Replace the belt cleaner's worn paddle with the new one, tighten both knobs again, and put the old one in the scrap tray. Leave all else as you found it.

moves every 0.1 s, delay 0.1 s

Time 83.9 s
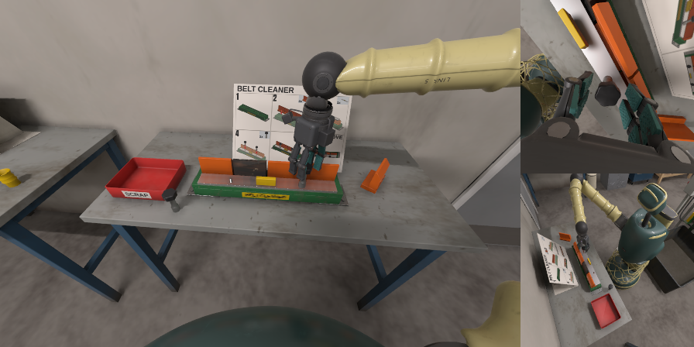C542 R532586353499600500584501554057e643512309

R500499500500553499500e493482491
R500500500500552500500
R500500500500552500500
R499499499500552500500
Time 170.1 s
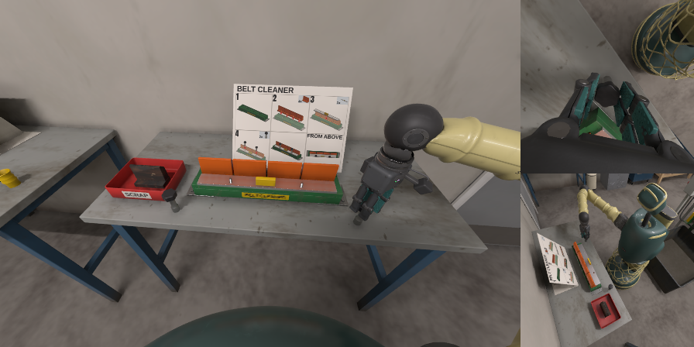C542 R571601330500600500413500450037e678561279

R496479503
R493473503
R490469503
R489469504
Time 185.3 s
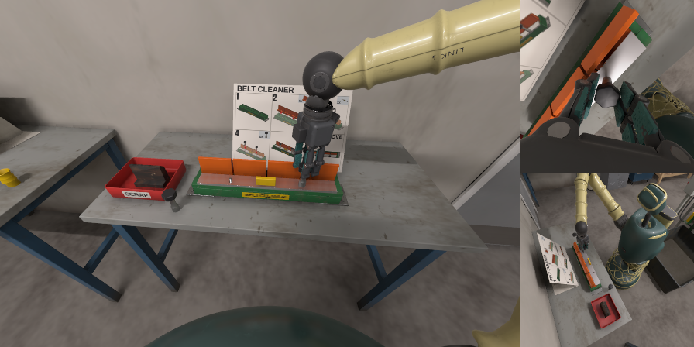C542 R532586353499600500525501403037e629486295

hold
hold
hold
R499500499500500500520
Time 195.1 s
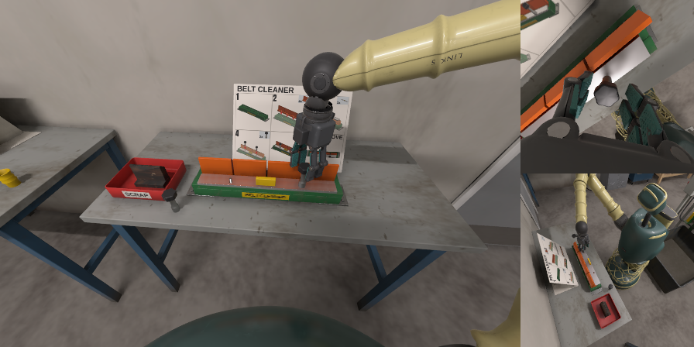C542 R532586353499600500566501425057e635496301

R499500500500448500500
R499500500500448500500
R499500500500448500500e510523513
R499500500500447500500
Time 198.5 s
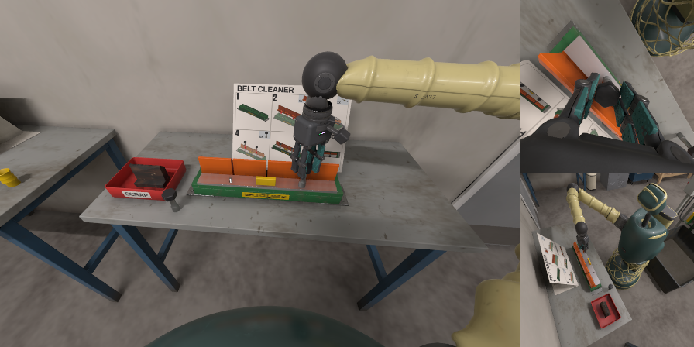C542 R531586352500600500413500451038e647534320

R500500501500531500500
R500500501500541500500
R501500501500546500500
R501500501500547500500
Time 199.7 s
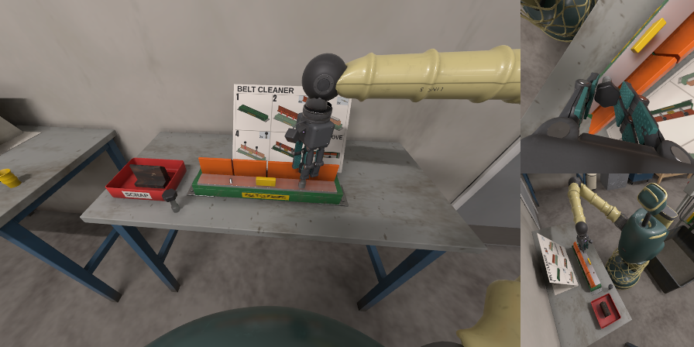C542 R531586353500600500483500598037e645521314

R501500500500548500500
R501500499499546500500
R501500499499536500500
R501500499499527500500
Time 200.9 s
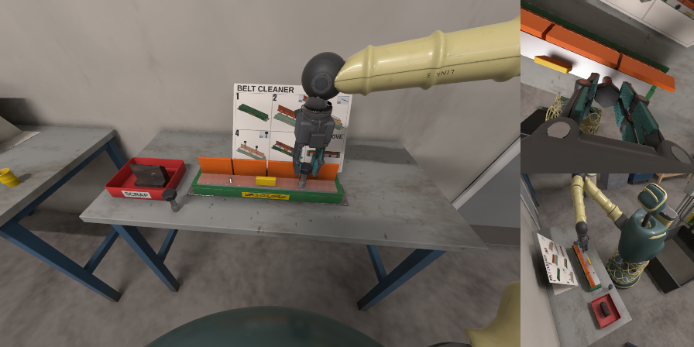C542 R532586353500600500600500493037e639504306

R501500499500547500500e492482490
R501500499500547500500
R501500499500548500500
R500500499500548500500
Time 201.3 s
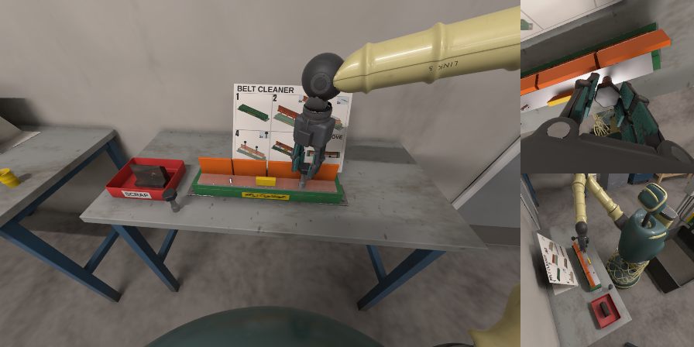C542 R532586353500600500564500423037e634494300

R500500499500548500500
R500500499500544500500e484478487
R500500499500528500500
R500500499500510499500
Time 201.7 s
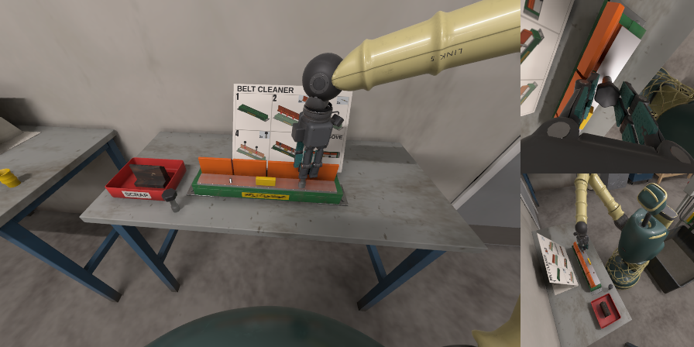C542 R532586353499600500504500400037e628485295

hold
hold
R500500499500500500520
hold
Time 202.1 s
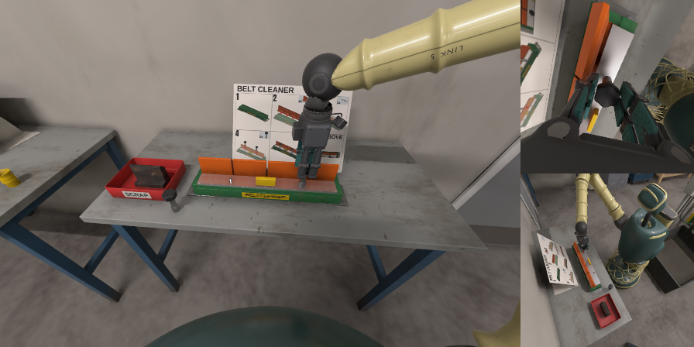C542 R532586352499600500500500400037e628485295

hold
hold
R499500500500497499500
R500500500500491500500
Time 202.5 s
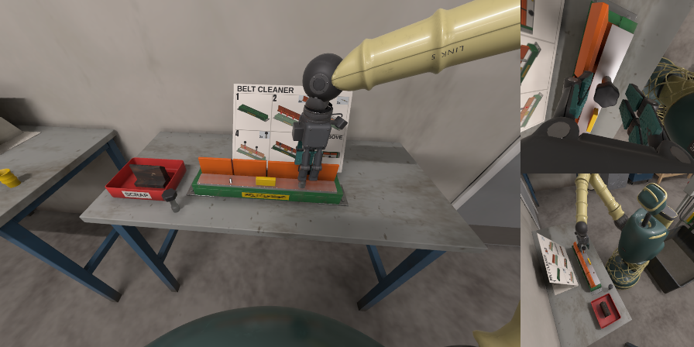C542 R532586352500600500502500400058e627485295

R500500500500479500500
R501499499500462500500
R500499500500451500500e519527514
R500500500500448500500
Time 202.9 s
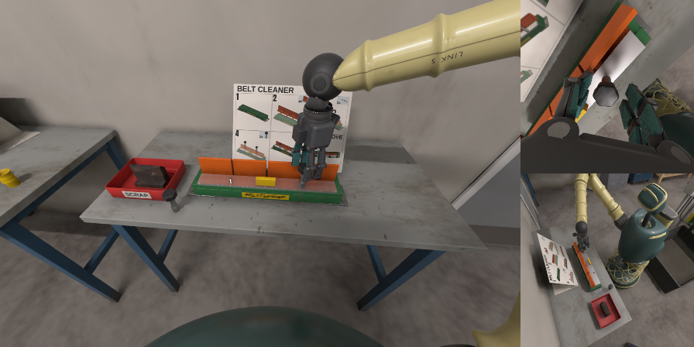C542 R532586352500600500542500409058e631489297

R500500500500448500500
R499500500500448500500
R499500500500448500500
R500500501500448500500e511523512
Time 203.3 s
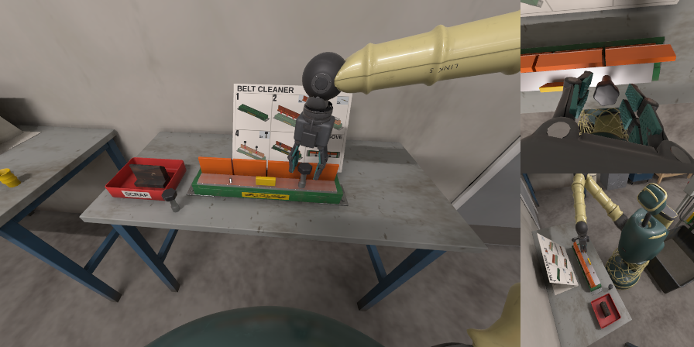C542 R532586353500600500594500465058e638500303

R499500500500448500500
R499501500500448500500
R499501500500448500500
R499500500500447500500
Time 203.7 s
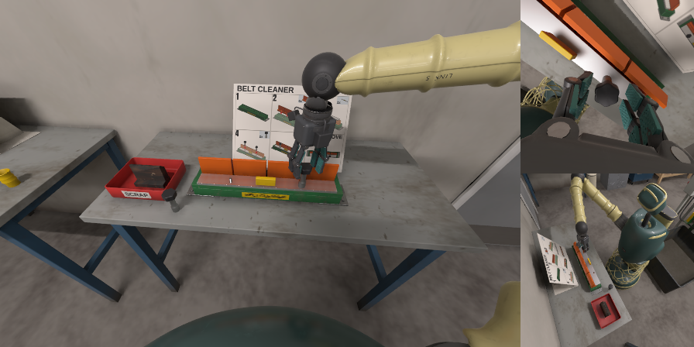C542 R532586353500600500591500542058e642509308

R500500500500447500500e507519509
R500500499500448500500
R500500499500448500500
R499499500500448500500
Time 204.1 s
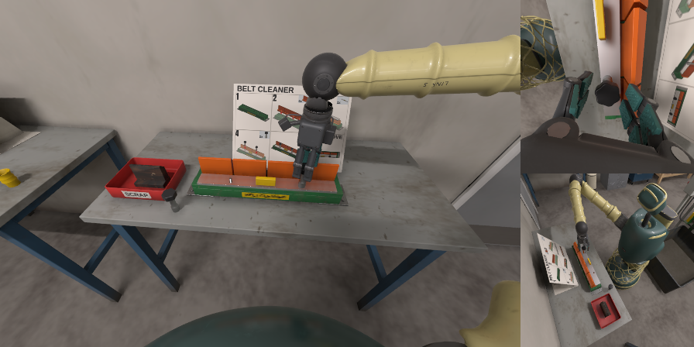C542 R532586353500600500525500597058e645518312

R499500500500448500500e503516509
R499501500500448500500
R500501500500448499500
R500500500500448499500
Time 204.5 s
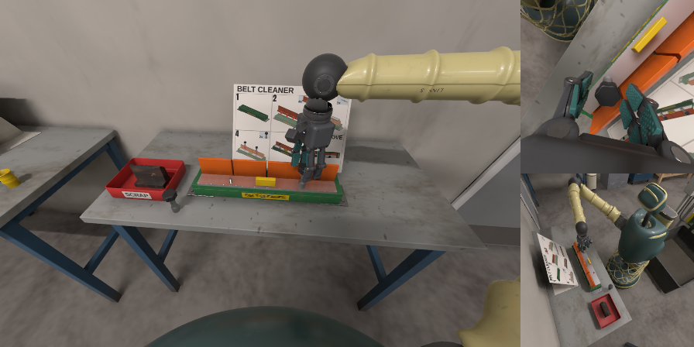C542 R531587353500600500457500590058e646523315

R499499500500447500500
R500500500499447500500e503516506
R500500500500448500500
R500500500500448500500
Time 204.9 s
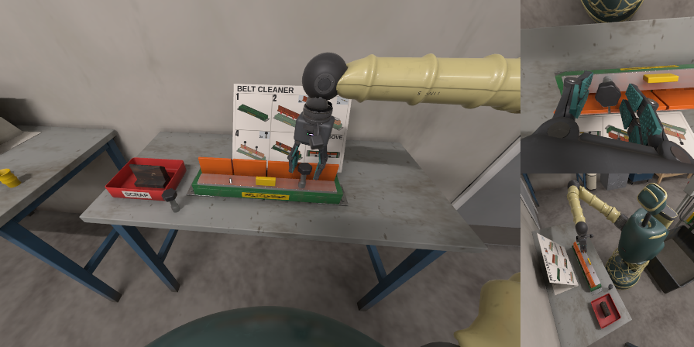C542 R531586353500600500403500524058e647530318

R499499500500448500500
R499500500500448500500
R500501500500459500500
R500500500500480500500e500507504
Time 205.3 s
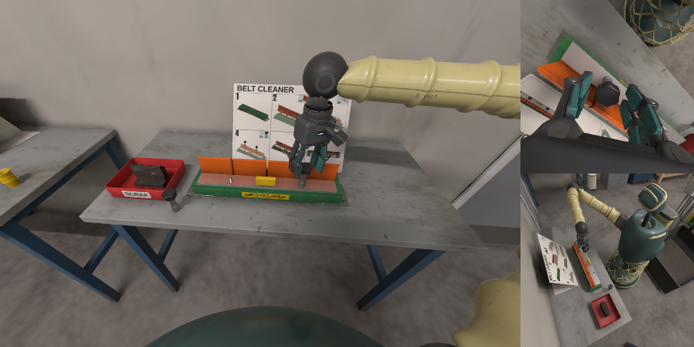C542 R532586352500600500411500454058e647534320

hold
hold
R500500500500501500460
R500500500500500500460
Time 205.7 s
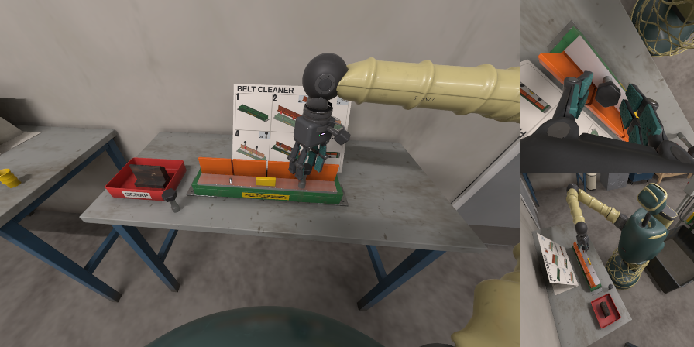C542 R532586353500600500414500450058e648535320

R500500500500500500460
R500500500500500499460
hold
hold
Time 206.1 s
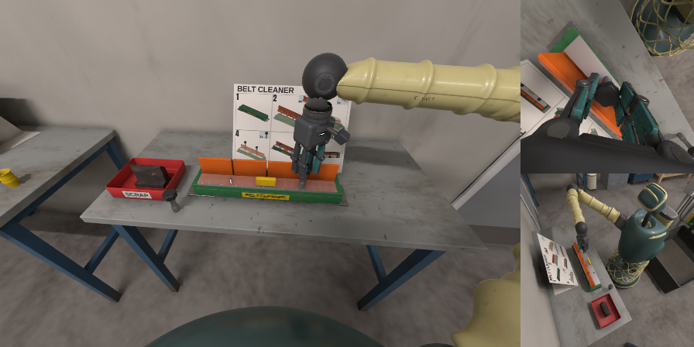C542 R531586352500600500414500449037e647535321

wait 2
R500500500501521500500
R500500500501541500500
R500500500500548500500
R500500500500549500500
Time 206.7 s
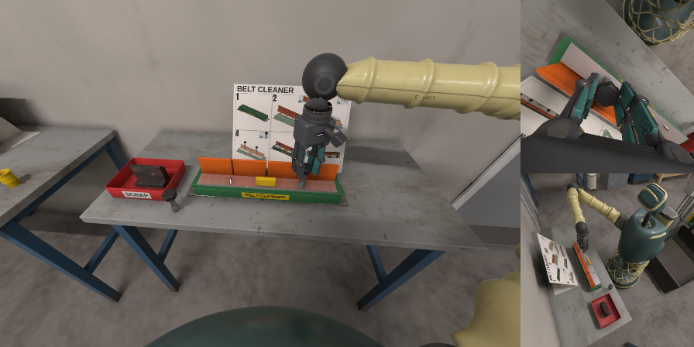C542 R531586353500600500401500486037e647532319

R501500500500549500500e499491495
R501500500500550500500
R501500500500550500500
R501500500500549500500
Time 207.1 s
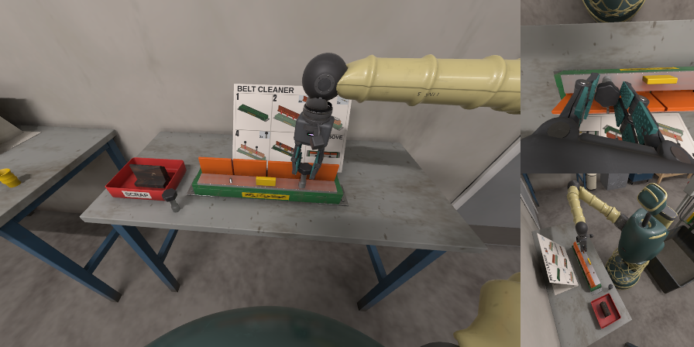C542 R531586353500600500417500556037e647527317

R501500500500549500500
R501500500500549500500e498489495
R501499500500549500500
R501499499500549500500
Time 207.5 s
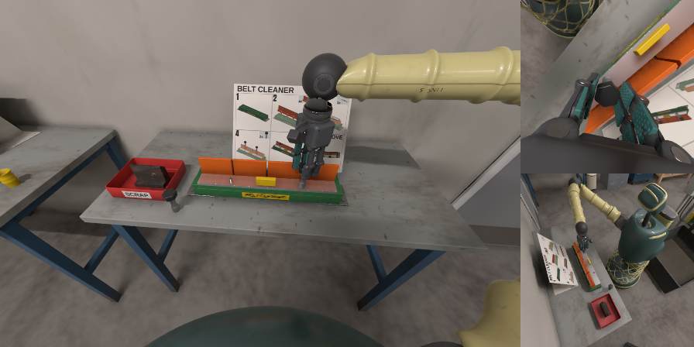C542 R531586353500600500467500594037e646523315

R501499499500550500500
R501499499499550500500e496487493
R501499499499549500500
R501499499499546500500
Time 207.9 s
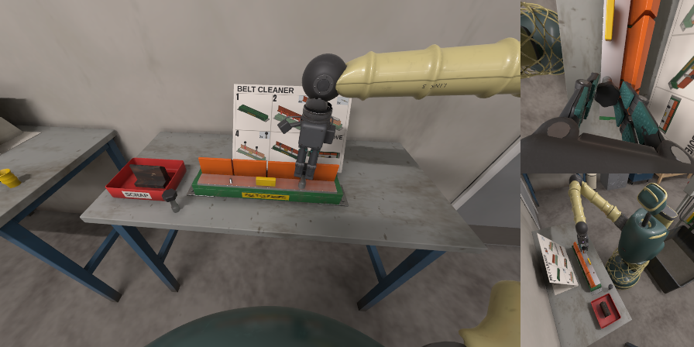C542 R531586353500600500539500592037e644517312

R501499499499529500500
hold
R501499499499502500500
hold
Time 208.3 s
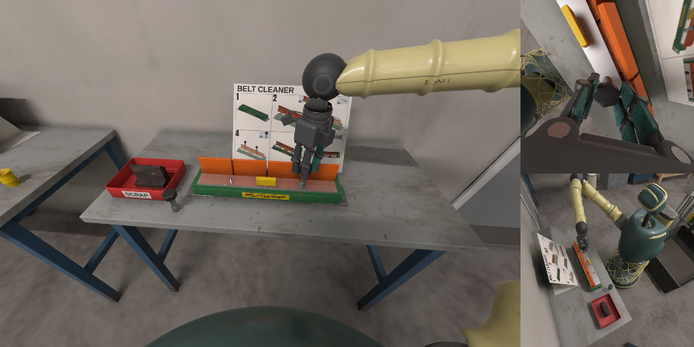C542 R532586353500600500574500568037e643513310

hold
R501499500499508500500
R501499500499516500500
R500500499499518500500e498497498
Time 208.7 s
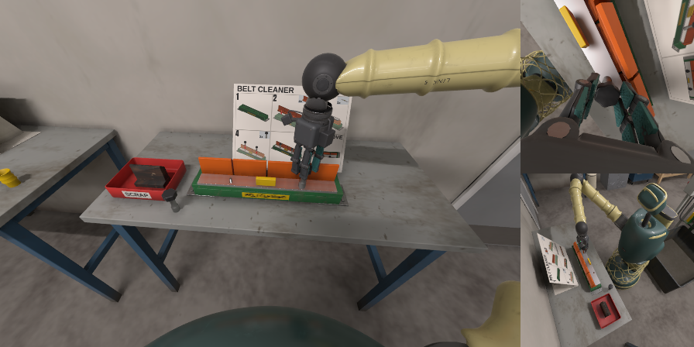C542 R532586353500600500577500564037e643513310

R500500499499517500500
R500500499499511500500
hold
hold
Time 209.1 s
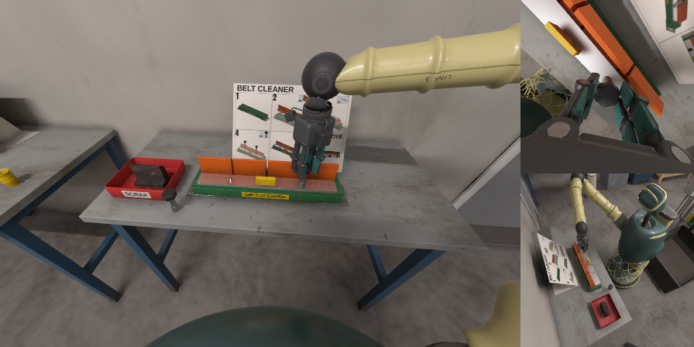C542 R532586353500600500589500545037e642510309

R501500499500508500500
R501500499500516500500
R501500499499519500500
R500500499499517500500
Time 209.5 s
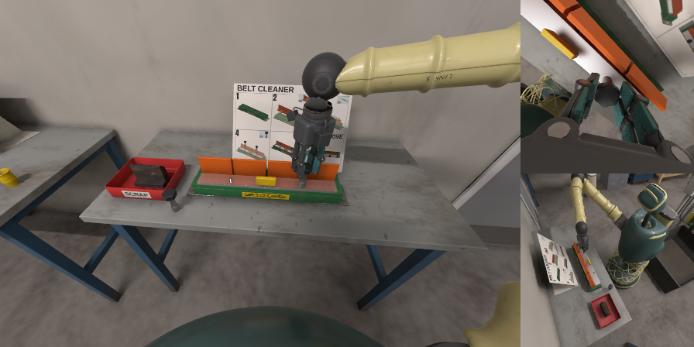C542 R532586353500600500594500534037e642509308

R500500499499511500500
hold
hold
R500499498500508500500
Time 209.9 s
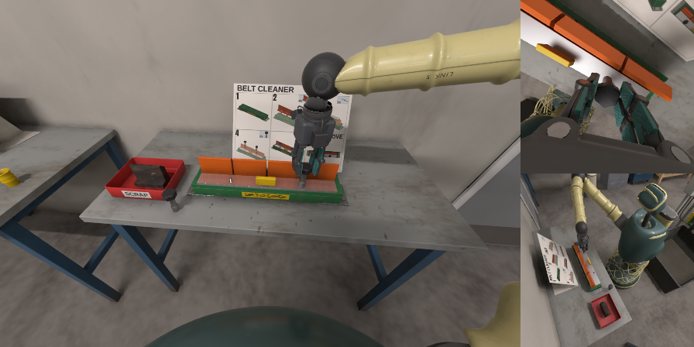C542 R532586353500600500598500518037e641507307

R500499498500516500500
R500500498499518500500e498495498
R500500499499517500500
R500500499499511500500
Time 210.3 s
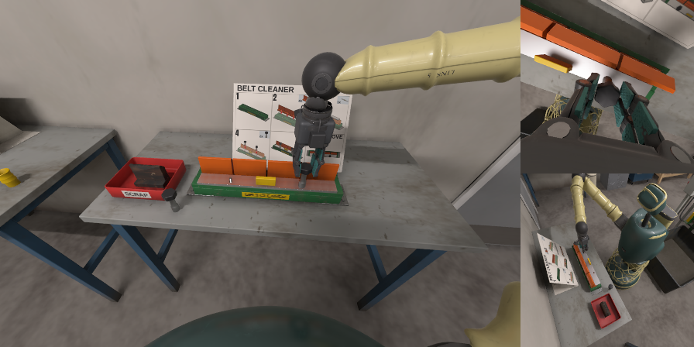C542 R532586353500600500600500500037e640505306

hold
hold
R500500499500508500500
R500500499500516500500
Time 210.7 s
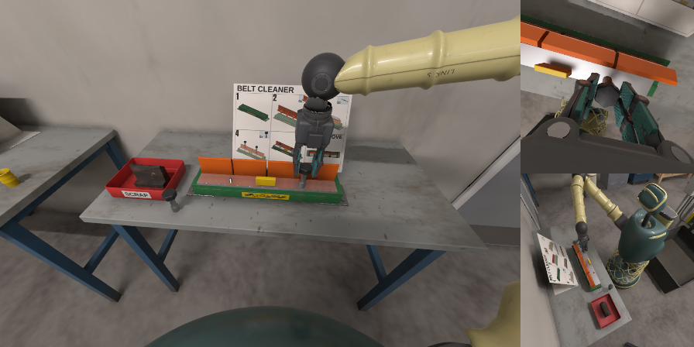C542 R532586353500600500599500489037e639504305

R500500499500519500500
R500500499500517500500
R500500499500511500500
hold
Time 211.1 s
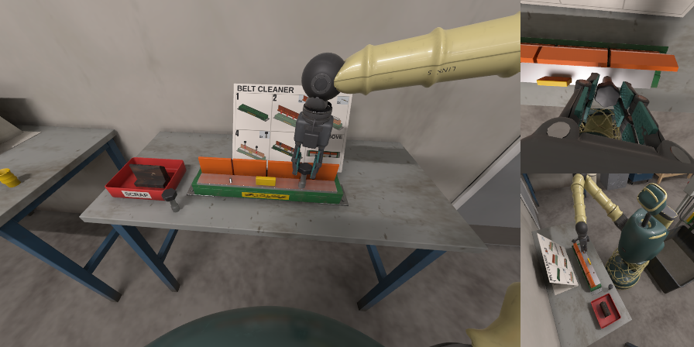C542 R532586353500600500594500466037e638501304

hold
R500499499500508500500e500500500
R500499499500516500500
R500499499500519500500
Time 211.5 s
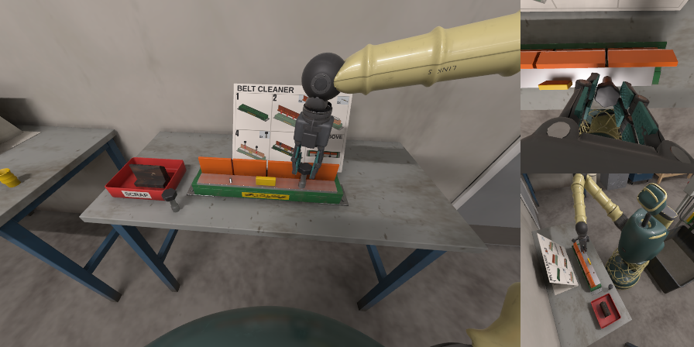C542 R532586353500600500590500456037e638500304

R500499499500518500500
R500499499500511500500
R500499499500504500500
hold
